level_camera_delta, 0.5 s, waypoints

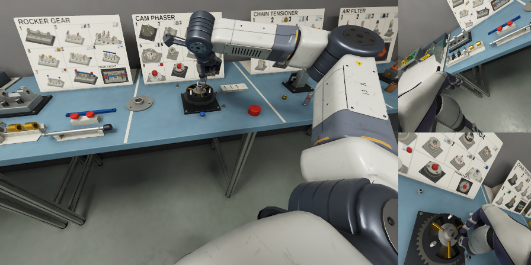R 21 289 551, 1 100 5, 28 -5 96, 0, tips 15 38 124, 17 56 125, 6 45 63, -10 42 56, -22 42 51. L -522 220 17, 0 100 0, 51 0 -86, 96, tips 15 12 123, 21 -106 124, 4 -106 125, -13 -107 122, -28 -104 102. Base. Head -31 46. Camera 385, 0 72 70, 100 0 0

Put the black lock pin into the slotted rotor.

R500508500501504500501t503510497i501492497m500499501r500501500l500500500 L500500500 B500500500
